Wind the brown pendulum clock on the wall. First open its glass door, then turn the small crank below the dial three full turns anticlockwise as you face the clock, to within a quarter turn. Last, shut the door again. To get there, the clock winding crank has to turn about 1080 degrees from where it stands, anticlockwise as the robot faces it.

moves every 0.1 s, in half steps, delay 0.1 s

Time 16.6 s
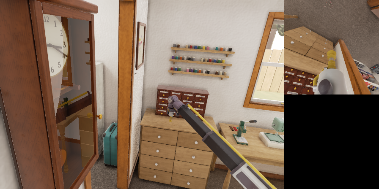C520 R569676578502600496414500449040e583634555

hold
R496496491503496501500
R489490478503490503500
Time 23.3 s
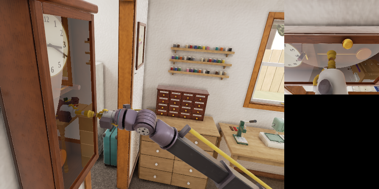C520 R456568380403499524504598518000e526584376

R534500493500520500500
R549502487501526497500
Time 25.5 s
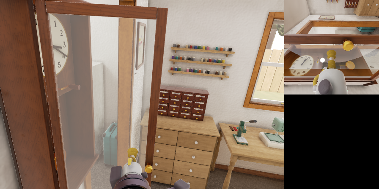C520 R494568337500500600519598500000e518582297

R499500496
R500500500
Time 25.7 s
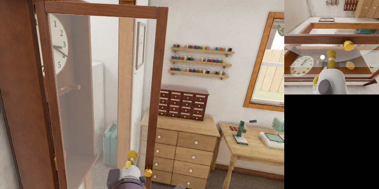C520 R494568336502500600519598499040e517582295

hold
hold
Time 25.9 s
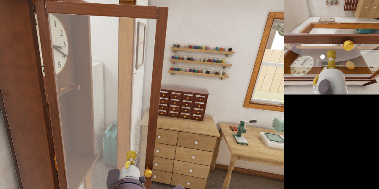C520 R493568336502500600519598499040e517582295

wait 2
R504498483500498500500
R511496463500494500500
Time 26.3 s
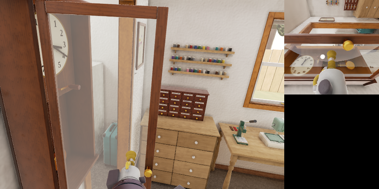C520 R494568336502500600519598500040e517582295

R531488447500484500500
R552480447500474500500
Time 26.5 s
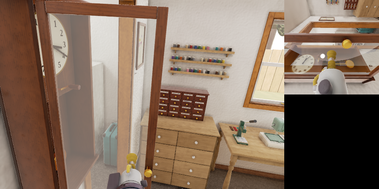C520 R494567332500500600519598500040e519582292

R572472459500468500500
R578470480500464500500
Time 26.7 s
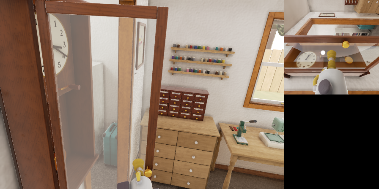C520 R499565326491500600519598502040e527580287

R578470508500464500500
R573470531501464502500
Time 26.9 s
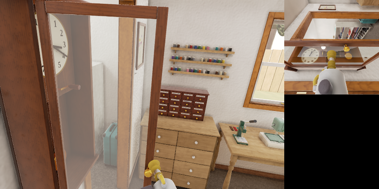C520 R507562322478500598518598504040e541578286

R554474554500464500500
R533476573500464500500
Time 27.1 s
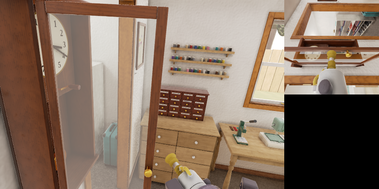C520 R515559324465500594517598507040e554576291

R502480587500464500500
R477484595500462500500
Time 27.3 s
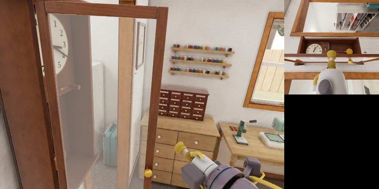C520 R519556331453500588516598509040e564574300

R457484592500462500500
R441484586500462500500
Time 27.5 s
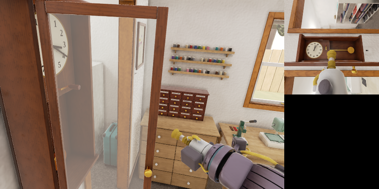C520 R517555341441500581515598511040e567572313

R428482578500462500500
R420484570500462500500
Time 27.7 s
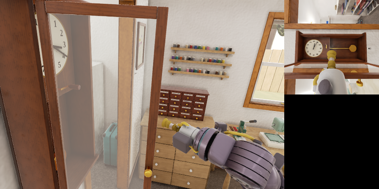C520 R511553349430500572514598513040e566571325

R417484557501464502500
R414482549501464502500
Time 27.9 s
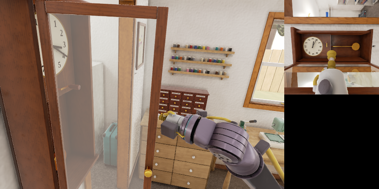C520 R503551357421500561512598515040e563570337

R411482542500462500500
R410480538500462500500
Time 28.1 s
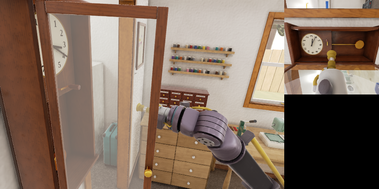C520 R494549361414499551509598516040e557568347

R409480532500462500500
R410482527500464500500
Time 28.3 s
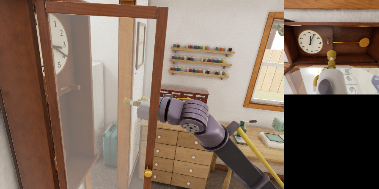C520 R484547365407500538507598517040e551566356

R412484522500466500500
R422488516500472500500
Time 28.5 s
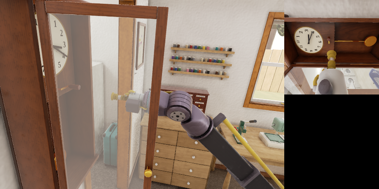C520 R475545368403499525504598518040e543564364

R444490509500482500500
R462494508500490500500
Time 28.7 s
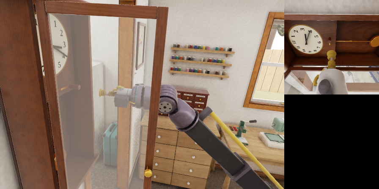C520 R466544369401500515502598519040e536562370

R482498503
R494500500500498500500
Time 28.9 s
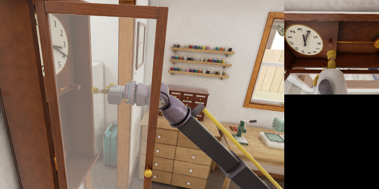C520 R462543370401499511501598519040e532561373

R500500500
hold
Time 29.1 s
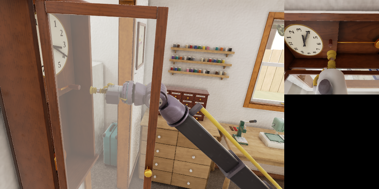C520 R461543370400499510501598519040e531561373

R498500501
R484500502
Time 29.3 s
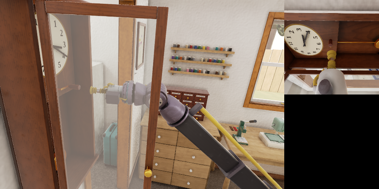C520 R461543370400499510501598519040e531561373

R468498506
R458498508
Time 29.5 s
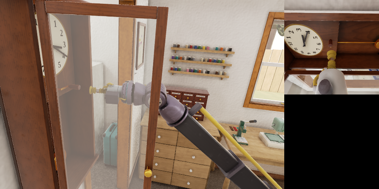C520 R460543370400499510501598519040e530561373

R460496507
R469496504
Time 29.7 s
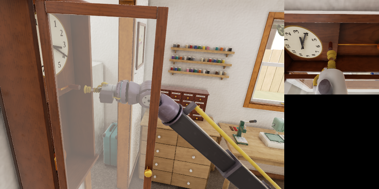C520 R455543371400500510501598519040e525561374

R478496504
R484498504
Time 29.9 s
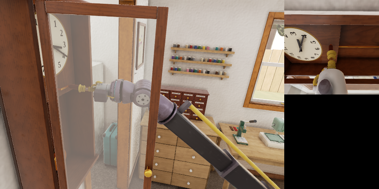C520 R452543372400500510501598519040e522560375

R486498503
R492494501
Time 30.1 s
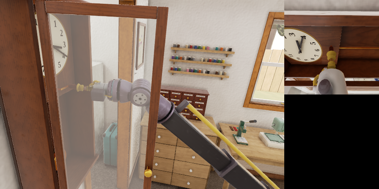C520 R450542372400499510501598519040e520560375

R494486500
R496476495
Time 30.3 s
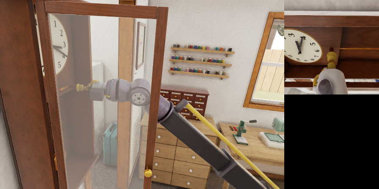C520 R449542372400499510501598519040e519560375

R495470487
R492466473
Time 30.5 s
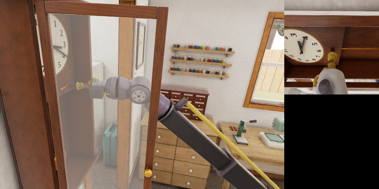C520 R449540372400499510501598519040e519557375

R489468461
R487480451
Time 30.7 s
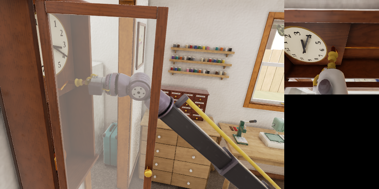C520 R449536370400499510501598519040e519554373

R486496448
R485516446
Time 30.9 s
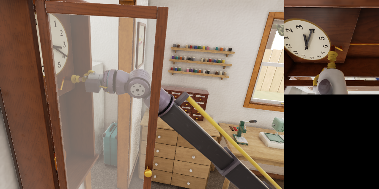C520 R448533365400499510501598519040e518552369

R483534453
R487546468
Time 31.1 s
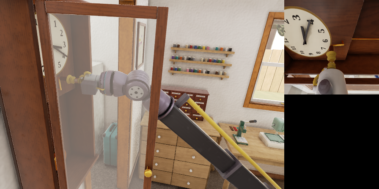C520 R447534360400499510501598519040e516552364

R493552481
R495556498
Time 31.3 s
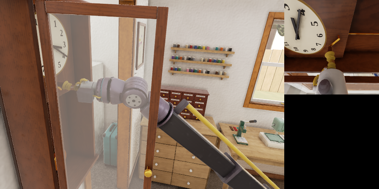C520 R446538356400499510501598519040e516556360

R499554513
R502546532
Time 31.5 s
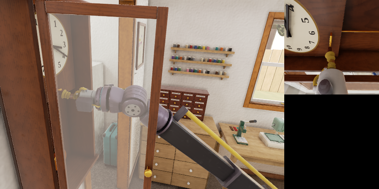C520 R446544355400499510501598519040e516561359

R504536542
R505522552
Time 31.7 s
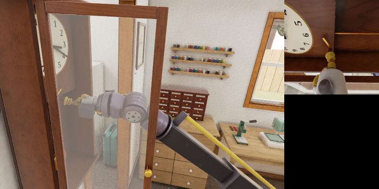C520 R447549357400499510501598519040e517566362

R506506554
R506486554
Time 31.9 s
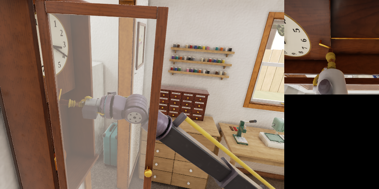C520 R448551362400499510501598519040e518568366

R506470547
R503456535
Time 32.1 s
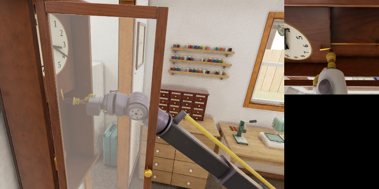C520 R448550367400499510501598519040e519567371

R500448522
R497448503
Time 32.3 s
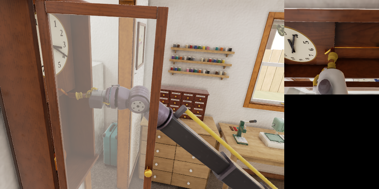C520 R449546371400499510501598519040e519563374

R495450487
R490458470
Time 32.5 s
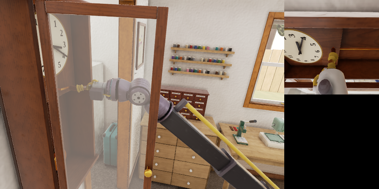C520 R449541372400499510501598519040e519558375

R488466458
R486484449
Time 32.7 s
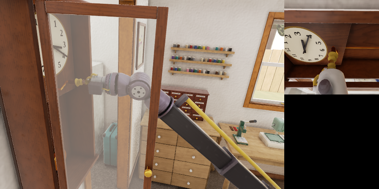C520 R449536370400499510501598519040e518554373

R485500446
R484520448
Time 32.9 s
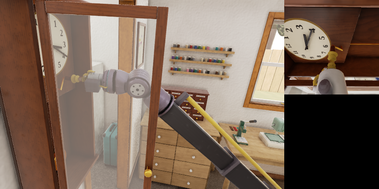C520 R448533365400499510501598519040e517552368

R483536453
R490546470
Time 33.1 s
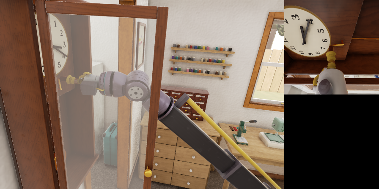C520 R447535359400499510501598519040e516553363

R493554483
R494558502
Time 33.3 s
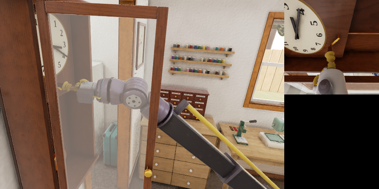C520 R446539355400499510501598519040e516556360

R499554520
R502544533
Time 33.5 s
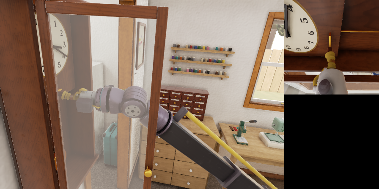C520 R446545355400499510501598519040e516562359

R502534544
R505518550
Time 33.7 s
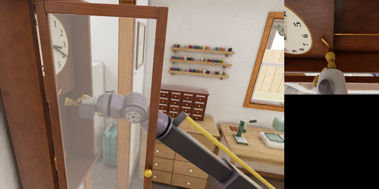C520 R447549358400499510501598519040e517566362

R506504554
R508484553
